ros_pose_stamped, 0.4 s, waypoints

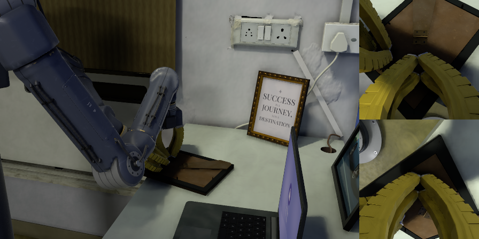R 526 -194 22, 2 -7 -100, 90 -44 4, 0. L 462 -238 26, 66 -39 -65, -51 -86 0, 0. Camera -248 -1014 571, 66 66 -35, 71 -70 1
right_pose: {position: {x: 0.5259, y: -0.1940, z: 0.0219}, orientation: {x: 0.849, y: 0.527, z: -0.010, w: 0.032}}
right_gripper: {position: 0.0000}
left_pose: {position: {x: 0.4625, y: -0.2383, z: 0.0256}, orientation: {x: 0.876, y: -0.238, z: 0.404, w: 0.110}}
left_gripper: {position: 0.0000}

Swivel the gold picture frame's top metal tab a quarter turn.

right_pose: {position: {x: 0.5271, y: -0.1935, z: 0.0256}, orientation: {x: 0.849, y: 0.527, z: -0.009, w: 0.028}}
left_pose: {position: {x: 0.4618, y: -0.2356, z: 0.0045}, orientation: {x: 0.878, y: -0.237, z: 0.401, w: 0.108}}
